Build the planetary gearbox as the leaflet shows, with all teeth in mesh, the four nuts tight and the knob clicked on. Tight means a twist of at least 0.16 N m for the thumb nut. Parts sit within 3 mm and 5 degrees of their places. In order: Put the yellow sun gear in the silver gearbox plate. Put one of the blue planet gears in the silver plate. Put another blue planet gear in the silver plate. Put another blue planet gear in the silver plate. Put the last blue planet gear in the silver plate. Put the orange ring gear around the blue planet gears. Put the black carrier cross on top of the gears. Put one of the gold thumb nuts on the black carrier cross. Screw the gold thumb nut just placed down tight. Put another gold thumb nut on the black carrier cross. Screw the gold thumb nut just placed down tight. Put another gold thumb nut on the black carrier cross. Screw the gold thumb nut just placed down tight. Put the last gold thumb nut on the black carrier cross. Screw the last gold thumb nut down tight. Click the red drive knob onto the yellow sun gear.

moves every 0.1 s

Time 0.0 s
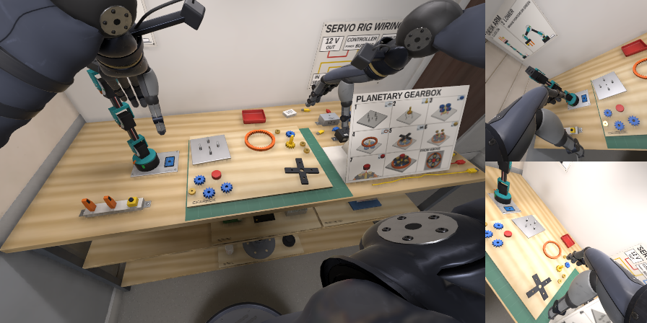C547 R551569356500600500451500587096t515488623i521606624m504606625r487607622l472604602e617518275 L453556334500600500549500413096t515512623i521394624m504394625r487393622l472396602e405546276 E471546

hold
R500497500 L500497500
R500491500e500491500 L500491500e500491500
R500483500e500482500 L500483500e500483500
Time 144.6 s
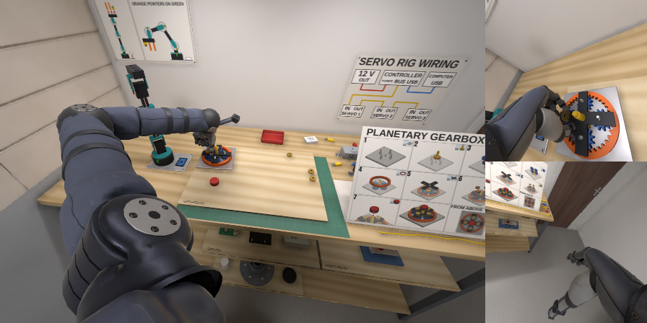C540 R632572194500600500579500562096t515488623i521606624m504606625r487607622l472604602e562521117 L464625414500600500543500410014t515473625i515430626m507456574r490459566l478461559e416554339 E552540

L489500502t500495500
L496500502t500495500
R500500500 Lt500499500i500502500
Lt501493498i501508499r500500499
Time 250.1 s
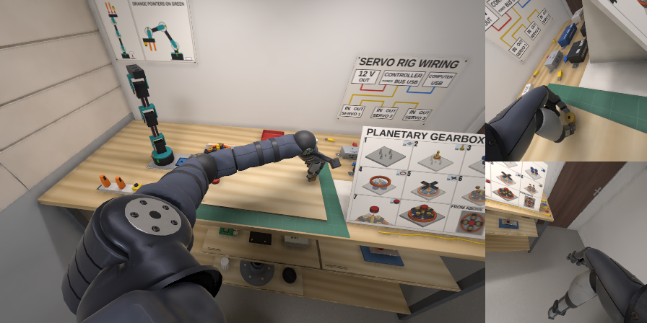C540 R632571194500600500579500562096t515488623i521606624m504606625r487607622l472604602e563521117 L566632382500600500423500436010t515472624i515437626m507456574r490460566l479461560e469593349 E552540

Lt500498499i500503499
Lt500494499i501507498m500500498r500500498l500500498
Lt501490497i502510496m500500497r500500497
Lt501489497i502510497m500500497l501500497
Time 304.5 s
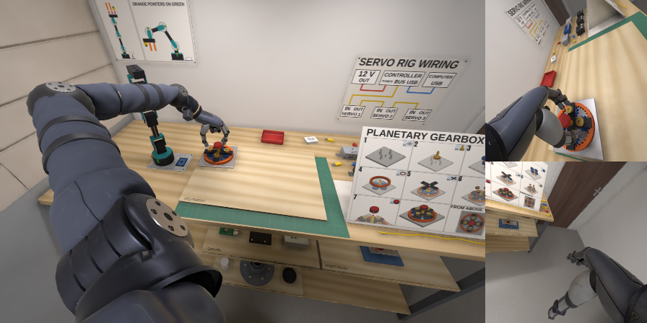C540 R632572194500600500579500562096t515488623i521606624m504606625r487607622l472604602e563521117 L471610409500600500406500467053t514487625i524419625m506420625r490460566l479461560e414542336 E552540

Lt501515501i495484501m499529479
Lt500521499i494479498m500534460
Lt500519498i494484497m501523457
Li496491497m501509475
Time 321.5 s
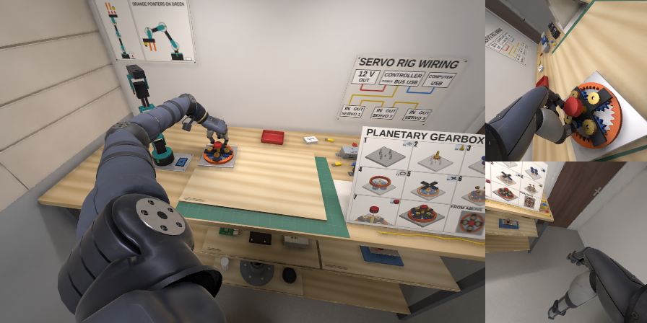C540 R632572194500600500579500562096t515488623i521606624m504606625r487607622l472604602e563521117 L473625427502598520400501507015t519474623i516432625m507456569r490460561l479460555e429568347 E552540

Lm500500502l500500503
Lt497503501i499497500m500500504r500499503l500500503
Lm500500504r500500502
Li500502500r500500502
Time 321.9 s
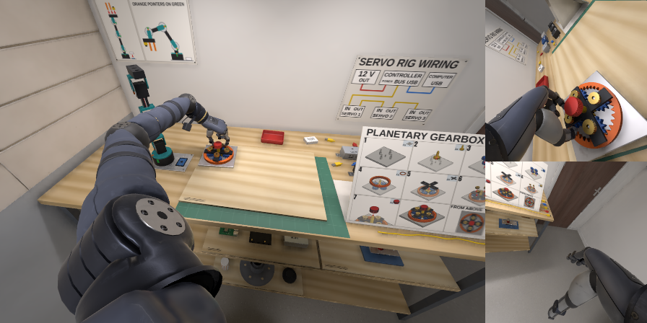C540 R632572194500600500579500562096t515488623i521606624m504606625r487607622l472604602e563521117 L473625427502598520400501507024t515480624i515426625m506456573r490459564l478460558e429568347 E552540

Lt500499500l500500501
Lm500500501
hold
L500500500501498500500t500496500i500503500
L500500500501490500500t500495499
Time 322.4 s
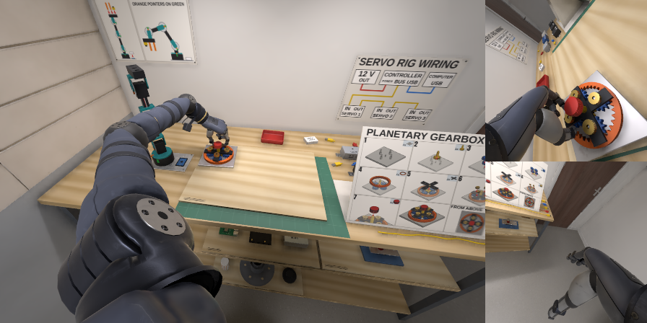C540 R632572194500600500579500562096t515488623i521606624m504606625r487607622l472604602e563521117 L473625427501598521400500504020t515478624i515428625m507456574r490460566l478460559e428568347 E552540

L500500500500481500500t501484496i501514497m500500498r500500498l501500499
L501500500499476500500t500497500i500502500m499500500r499500500l501501500
L501500500500477500500t501487497i502513497m500500498r500500499l501500499
L501500500500486500500t500507502i500496502m500500501r500500501l500500501
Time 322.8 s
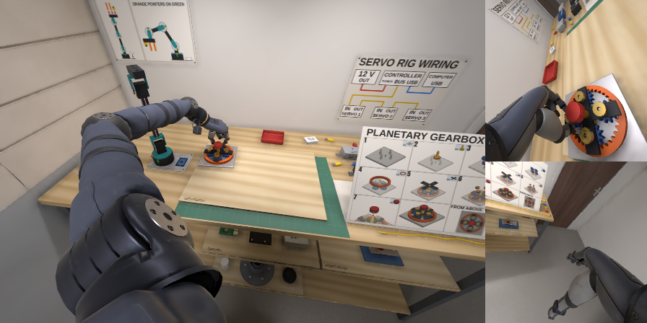C540 R632572194500600500579500562096t515488623i521606624m504606625r487607622l472604602e563521117 L473625427495598520403500475009t515470623i516435624m506456573r490460565l479461559e422561344 E552540

L500500499500495500500i499495501r500500501l500500501
L500500500t500509502i499494502
Lt500503500i499498500
Lt500494500i500504500
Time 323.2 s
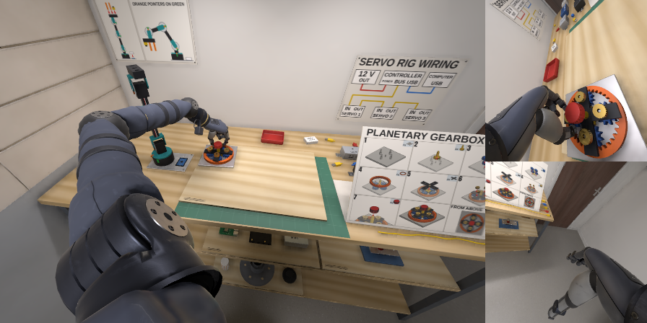C540 R632572194500600500579500562096t515488623i521606624m504606625r487607622l472604602e563521117 L473625427494598519404500471018t515477624i515430626m506456574r490460566l479461560e421560343 E552540

L500500501i500507500
Li500506500
L500500501t500495500i500506500
Lt500496500i500502500
Lt500495499i501508498
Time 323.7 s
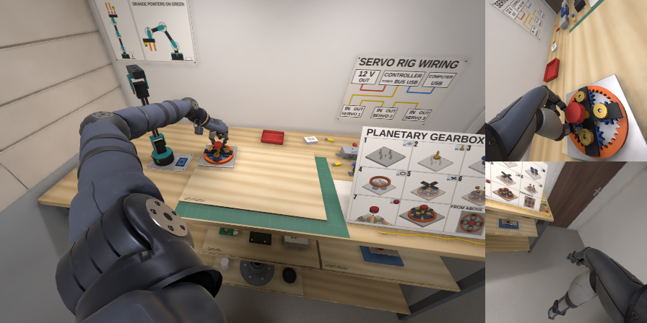C540 R632572194500600500579500562096t515488623i521606624m504606625r487607622l472604602e563521117 L473625428494598519404500471008t515470625i515436626m506456574r490460566l479461560e421560344 E552540

Lt501482493i503521492m500500498r500500498l500500498
Lt503470487i506532485m500500497r500500497
L500500500500501500500t504466484i507535482m500500497l501500497
L499500500500510500500t503466484i507535482m500500497r500500497
L499500500500520500500m500500497r500500497l501499497
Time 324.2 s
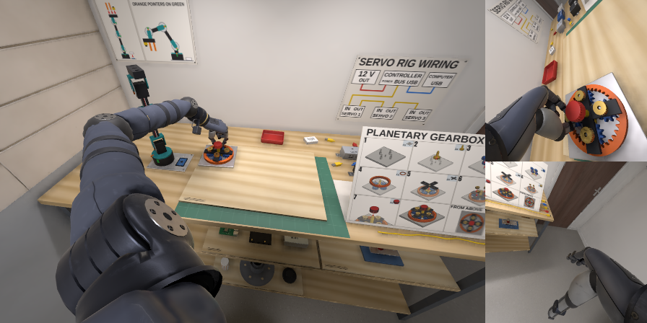C540 R632572194500600500579500562096t515488623i521606624m504606625r487607622l472604602e563521117 L473625428496598520402500480005t517468624i515438625m507456570r490460562l479461556e422561344 E552540

L499500501500524500500m500500497
L499500501500523500500m500500497r500500497l500500498
L500500499500515500500t501468485m500500497l500500498
Lt506470486m500500497r500499497l500500498
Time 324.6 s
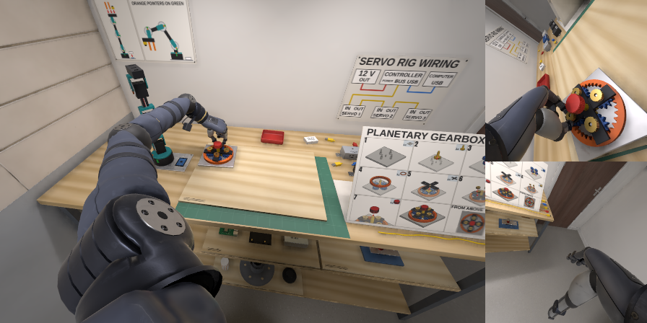C541 R632572194500600500579500562096t515488623i521606624m504606625r487607622l472604602e563521116 L473625428502598521400501506002t513465623i516440625m507456567r490460559l479460554e430569347 E552540

hold
Lm500500497l500499498
Lt505476490i505526488m500500498l500499499
Lt501492497i501509497m500500501l500500501
Lt500501500i500499500r500500501
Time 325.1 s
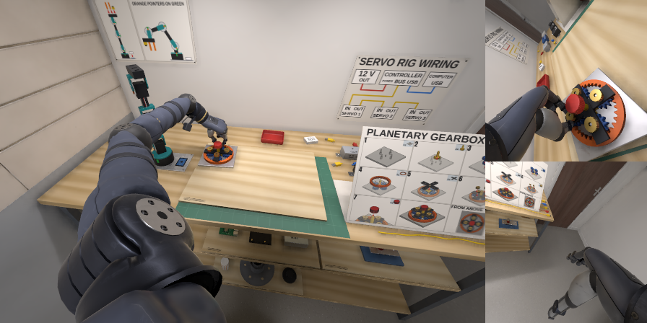C540 R632572194500600500579500562096t515488623i521606624m504606625r487607622l472604602e563521116 L473625428502598521400501506004t513466623i515439625m507456564r490459557l478460552e430570347 E552540

Lt500502500i500498500
Lt500503500i500498500
Lt500503500i500498500
Lt501512500i500490499m500500502r500500502l501501502
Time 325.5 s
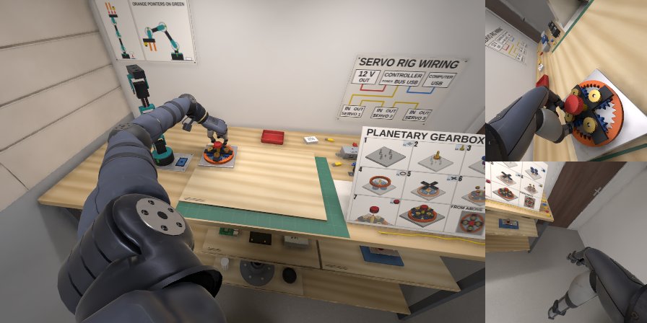C540 R632572194500600500579500562096t515488623i521606624m504606625r487607622l472604602e563521117 L473625428502598521400500507009t513469623i515435626m507456566r490459558l478460553e430570348 E552540

Lt502510501i500489499m500499504r500500504l500501504
Li500492500m500500504r500501503
Li500499500m499500506r500500502l500500504
Lr500500502l501500502
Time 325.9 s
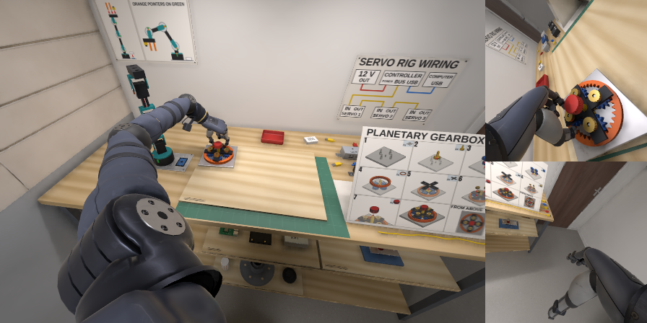C540 R632572194500600500579500562096t515488623i521606624m504606625r487607622l472604602e563521117 L473625428502598521400500506023t515479624i515425625m507456570r490460562l478461557e430569348 E552540

Li500502500m500501504l501500502
Lr500500502
Lm500500501r500500502l500500501
hold
L500499500499498500500t501496500i500504500r500500502
L500499499495489500500t501492499i501508499m500500499r499500500l500500499
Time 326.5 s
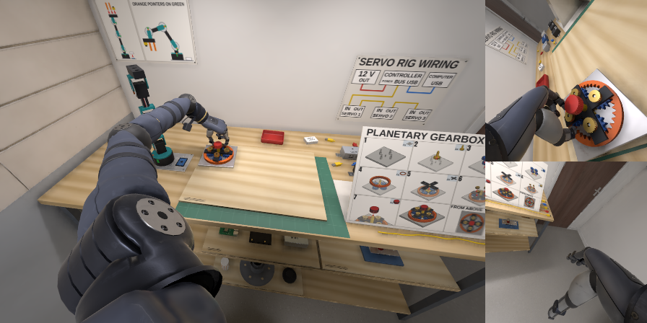C540 R632572194500600500579500562096t515488623i521606624m504606625r487607622l472604602e563521117 L473625428501598520400500505021t515479624i515427625m506456574r491460565l479461560e430569348 E552540

L501499499491478500500t500498500i500502500m500500501r500500501l501500500
L501500499493473499500t501491498i501509498m500500499r500500499l500500499
L500500499498474499500t501481495i502519495m500500497r500500497l500500498
L500500498500483500500t500497500i500503500m500500499r499500500l499500500
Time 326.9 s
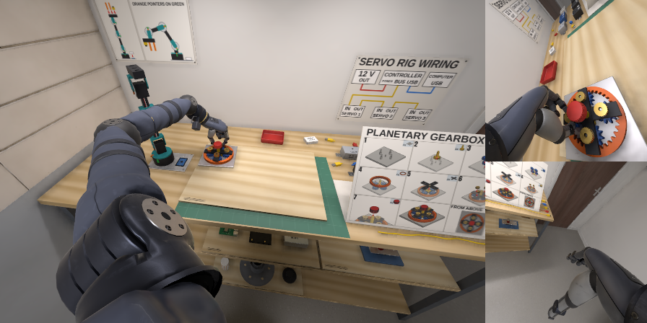C540 R632572194500600500579500562096t515488623i521606624m504606625r487607622l472604602e563521117 L473625427497599511404500471007t516469623i516436624m506457573r490460565l479461558e424564345 E552540

L500499499t499508502i498494502m500500502r500500502l500500501
Lt500509502i499493501m500500502r500500502
Lt500507501
Lt500495500i500505500
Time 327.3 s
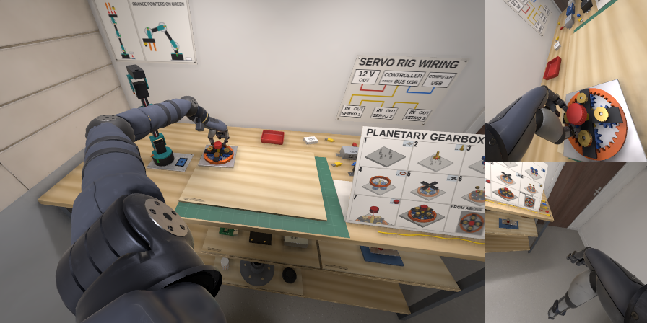C540 R632572194500600500579500562096t515488623i521606624m504606625r487607622l472604602e563521117 L473625427496599511406500465018t515476625i515430626m506457574r490460566l478461559e423562344 E552540

L500500500i500505500
L501501501t500493500i500506500
Lt500495500i500506500
Lt500496500i500506500
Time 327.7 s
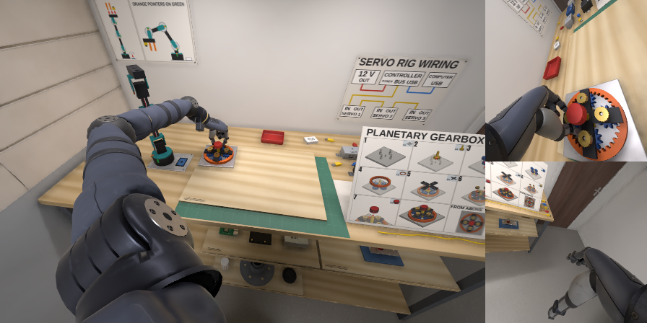C540 R632572194500600500579500562096t515488623i521606624m504606625r487607622l472604602e563521117 L473625427496599511406500466009t515470625i515436626m506457574r490460566l478461559e423563345 E552540

Lt500499499i500502499
Lt501488496i502512496m500500499r500500499l501500499
Lt502477492i504522491m500500497r500500497l501500497
Lt503470488i505529487
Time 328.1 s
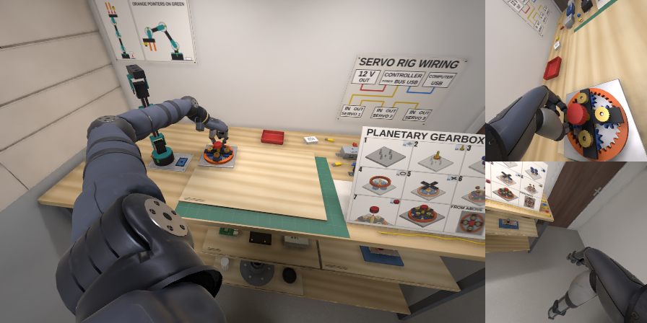C540 R632572194500600500579500562096t515488623i521606624m504606625r487607622l472604602e563521117 L473625427496599511406500466002t516466623i516441624m506456572r490460564l479461558e423563344 E552540

Li505526488m500500497r500500497
Lm500500497r500500497l501500498
L500500500m500500497l501500498
Lt503474489i505526488m500500497r500500497l500500498
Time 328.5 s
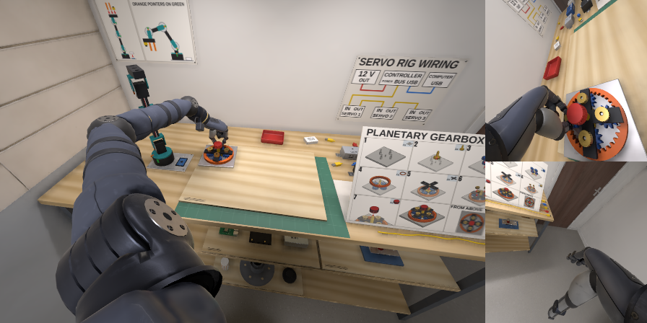C540 R632572194500600500579500562096t515488623i521606624m504606625r487607622l472604602e563521117 L473625427496599511406500466001t515465623i516442624m507456568r490460561l480461555e423563345 E552540

L500500500500501500500m500500497r500500497l500500498
L500500500500508500500
L499500500500514500500m500500497r500499498l500499498
L499500500500510500500
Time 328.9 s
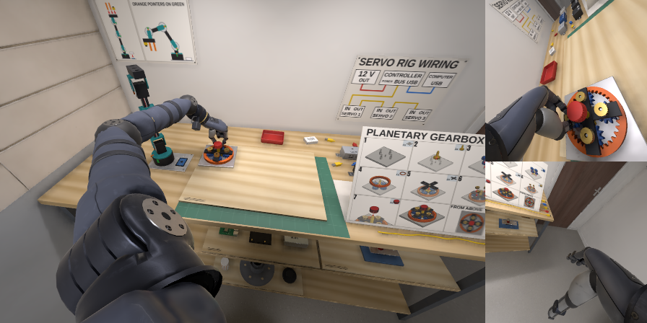C540 R632572194500600500579500562096t515488623i521606624m504606625r487607622l472604602e563521117 L473625427498599511403500477001t517465624i516441625m507456565r490459558l479460553e425566346 E552540

L500500500500504500500
Lm500499498r500499499l500499499
hold
L500501500500501500500
L500500500500507500500t500473489r499499499l500499499
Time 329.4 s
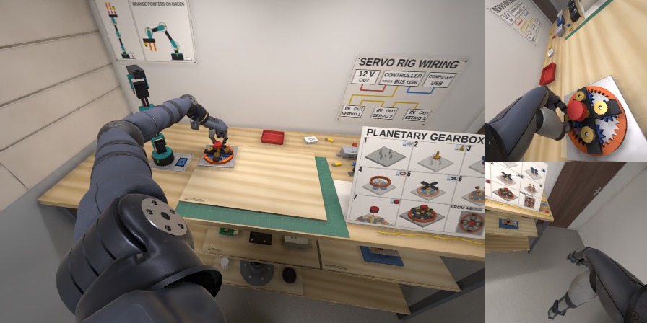C540 R632572194500600500579500562096t515488623i521606624m504606625r487607622l472604602e563521117 L473625428498599512402500479003t517466624i516440625m507455563r490458557l479459552e426567346 E552540

L500500501500512500500
L500501501500509500500
hold
Lt497472487i506529486r500499500
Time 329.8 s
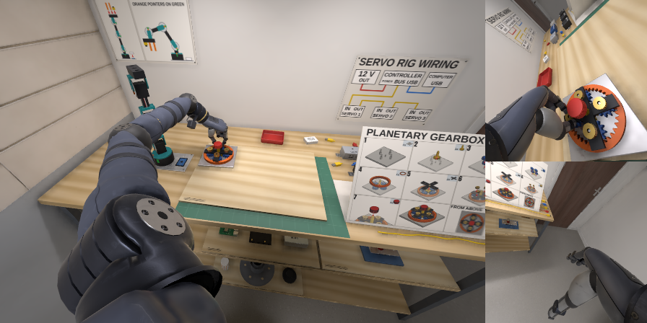C540 R632572194500600500579500562096t515488623i521606624m504606625r487607622l472604602e563521117 L473625428499599512400500490005t519467624i515439626m507455563r490457556l479458551e430570348 E552540

hold
L500501500500502500500
L500501500500507500500
L500501500500512500500t496471488
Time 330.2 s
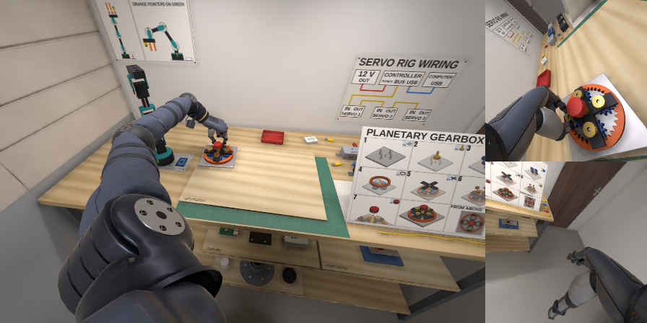C540 R632572194500600500579500562096t515488623i521606624m504606625r487607622l472604602e563521117 L473625428500599512400501497006t520468624i515438626m507455563r490457556l479458551e432571348 E552540

L500501500500510500500
hold
Lt493471488i506531485
hold
L500501500500502501500
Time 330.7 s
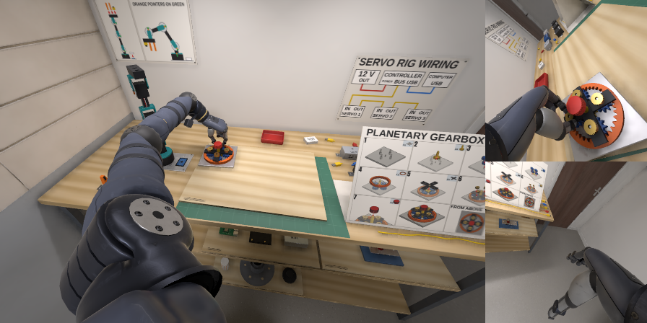C540 R632572194500600500579500562096t515488623i521606624m504606625r487607622l472604602e563521117 L473625428501599512400501503006t520468624i515438626m507455563r490457556l479458551e435572350 E552540

L500501500500507501500
L500501500500512500500t492471488
L500501500500510500500
Lt490472488i506532485
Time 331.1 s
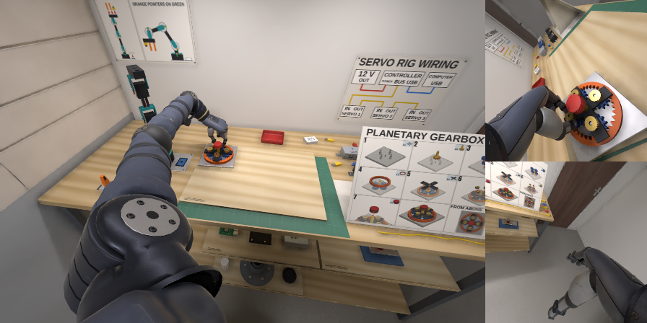C540 R632572194500600500579500562096t515488623i521606624m504606625r487607622l472604602e563521117 L473625428502599512401500514006t520468624i515438626m507455563r490457556l479458551e441572352 E552540

hold
L498500498499501500500t509475489i505528487
L494499498t509492497i503514492
R499499500 Li502511494
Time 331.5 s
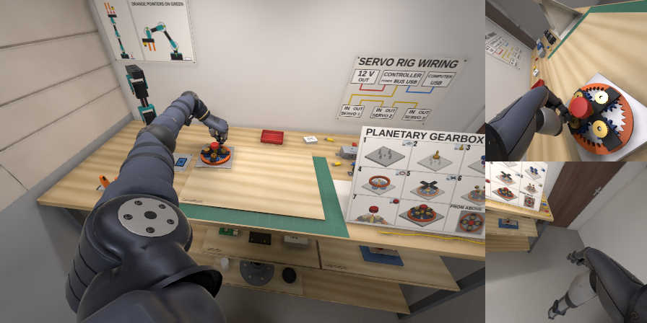C540 R632572194500600500579500562096t515488623i521606624m504606625r487607622l472604602e562521116 L474626428503599512401501516000t511444615i519458619m507455562r490457556l479458551e443573352 E552540

Lt506496499
Lt506494498i502510495
hold
Lt507494498
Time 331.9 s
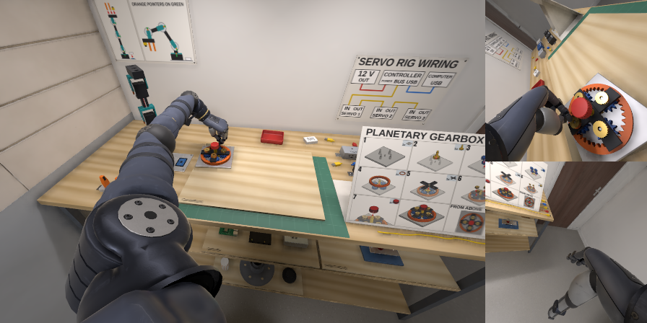C540 R632572195500600500579500562096t515488623i521606624m504606625r487607622l472604602e563521117 L474625428503599512401501516000t510445616i519458619m507455563r490457556l479458551e443573352 E552540

Lt507498500i501506497
Lt507502502i500502499m500500502r500501501l500500501
Lt506515506i498488504r500502504l500502503
R499499499 L496503500t504529507i496474506m500503507r500502504l501503505
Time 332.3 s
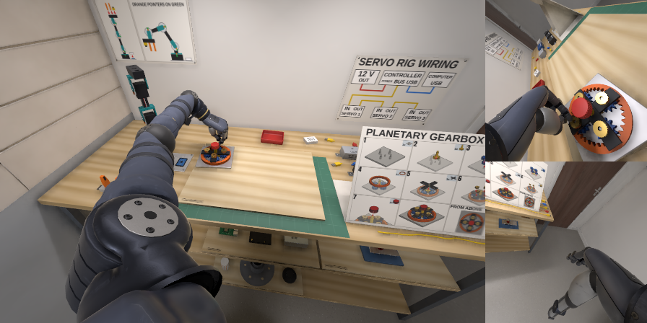C540 R632572195500600500579500562096t515488623i521606624m504606625r487607622l472604602e563521117 L474625428503599512401501516000t509446617i519457620m507455563r490457557l478458551e442572353 E552540

Lt504532507i497470506m500501506r500502508l500501504
Ll500501503
Lt506521503m500500502
Lt508522503m500500502r500500502l500500502
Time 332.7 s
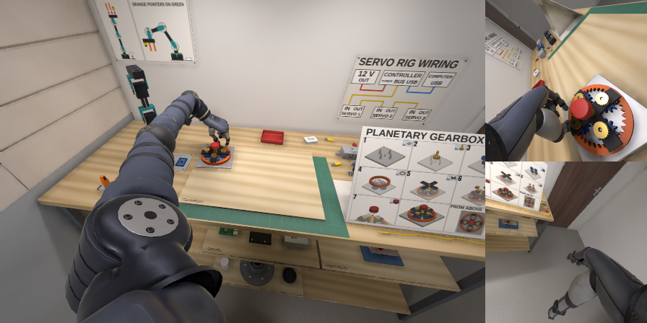C540 R632572194500600500579500562096t515488623i521606624m504606625r487607622l472604602e562521117 L474625428503599512401501516008t510465622i515427626m507456570r490460565l478461557e442573353 E552540

R498499501 Lt509524503m500500504
Lt509525503l501500502
R498499501 L491503500t510527503
hold
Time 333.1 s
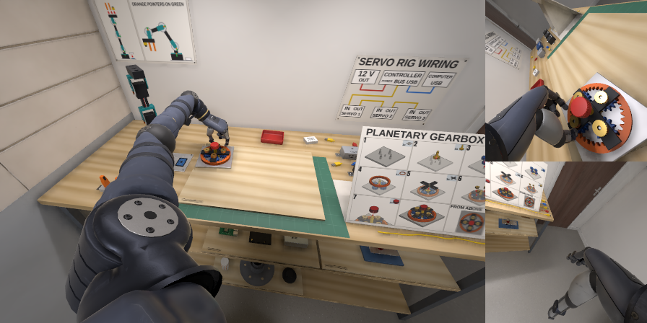C540 R632572195500600500579500562096t515488623i521606624m504606625r487607622l472604602e563521117 L473625428502599512401500516031t518488625i515427626m507456574r490460566l479461559e443573352 E552540

Lt500498500l500500501
R501501499 L502499500t495489500
Lt495488500
Lt497492500
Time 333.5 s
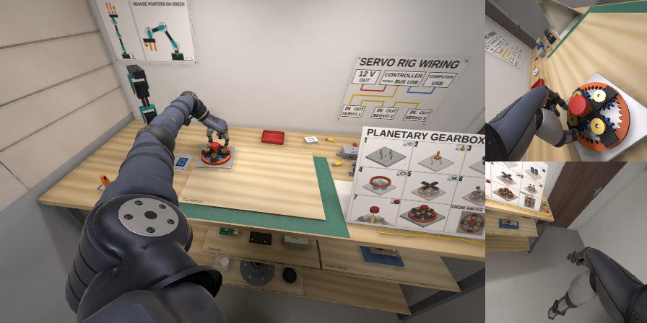C540 R632572194500600500579500562096t515488623i521606624m504606625r487607622l472604602e563521117 L473625428502599512401500515027t516483625i515427626m507456574r490460566l479461560e443573352 E552540

hold
Lt499500500i500503500
L496500497501500500500t500499499i500504499
L489499493502500500500t501491498i501511497m500500499r500500499l500500499e474495491
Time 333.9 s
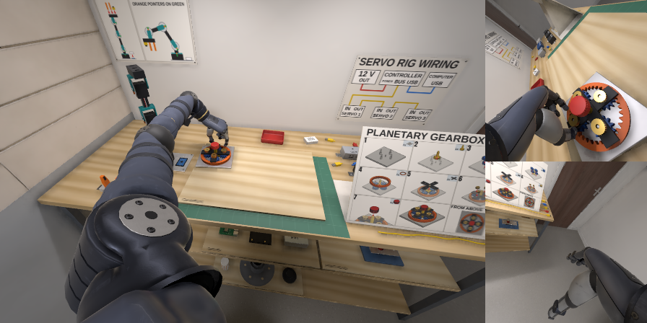C540 R632572194500600500579500562096t515488623i521606624m504606625r487607622l472604602e563521116 L473626427502599512401500515022t515480624i515429626m507456574r490460566l479461560e441573352 E552540

L487499493502490500500t500497500i499501500m500500501r500500501l501500500
L493499496501475500500t500493499i500507499m500500499r500500499l500500499
L500499498500465500500t501487497i502514496m500500497r500500497l500500498
L502499499499462499500t500502500i500497500m500500501r501500500l500500501
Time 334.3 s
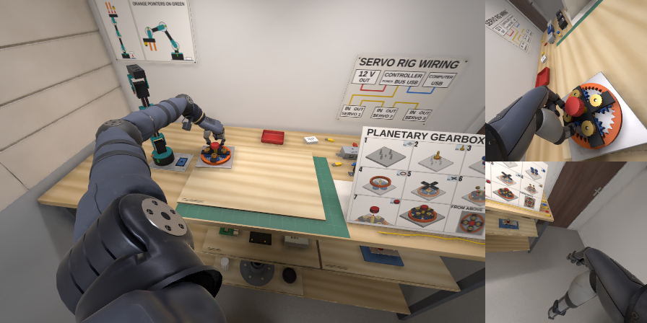C540 R632571194500600500579500562096t515488623i521606624m504606625r487607622l472604602e563521117 L470625426497599514401499485010t516471623i516435625m507456572r490460565l479461558e424564345 E552540

L501499500500471499500i499493501r500500501l500500501
L500498500501486499500t499509502i498491501
Lt499504501i499497500
Lt500501501
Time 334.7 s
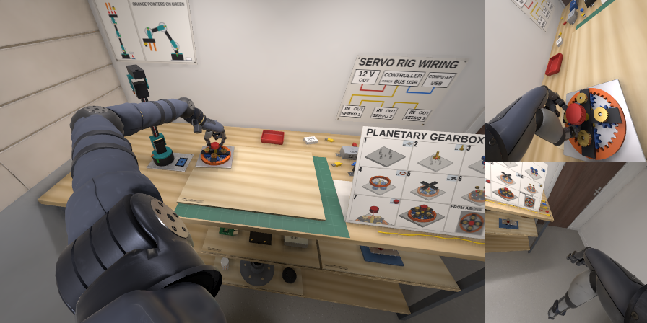C540 R632572194500600500579500562096t515488623i521606624m504606625r487607622l472604602e563521117 L469625426495599513408500460020t515478624i515428625m507457575r490460566l478461559e420556342 E552540

Lt500498500
L501500501t500494500i500504500
L501500501t500494500
Lt500495500i500504500
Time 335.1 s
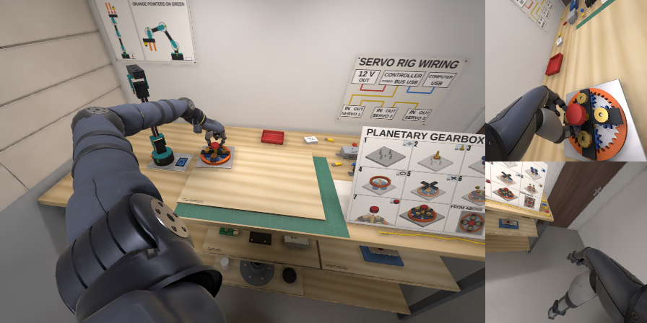C540 R632572194500600500579500562096t515488623i521606624m504606625r487607622l472604602e563521117 L470625426495599513408500460014t515473624i515431625m507457575r490460566l478461559e420557343 E552540

Lt500496500i500504500
Lt500496500i500504500
Lt500496500i500504500
Lt500501500i501504500
